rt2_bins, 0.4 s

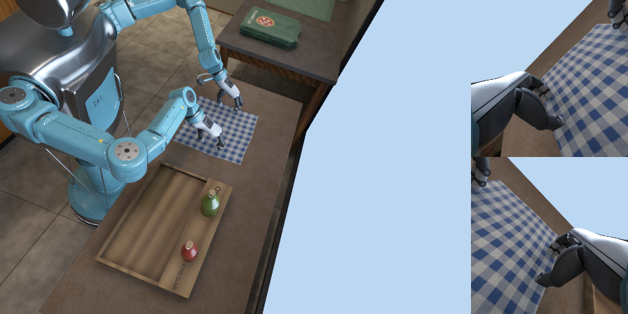R 552 -21 28, 0 0 -100, 99 -13 0, 48, tips 15 16 124, 21 78 125, 4 79 126. L 580 192 27, 0 0 -100, -99 14 0, 49, tips 15 -15 125, 21 -79 126, 5 -79 125. Base. Camera 636 -624 827, 2 58 -82, 97 18 15

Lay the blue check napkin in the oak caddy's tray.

0 128 128 127 128 128 128 128 128 128 128 128 128 128 128 128 128 128 128 126 128 128 128 126 128 128 128 128 129 128 128 128 128 128 128 128
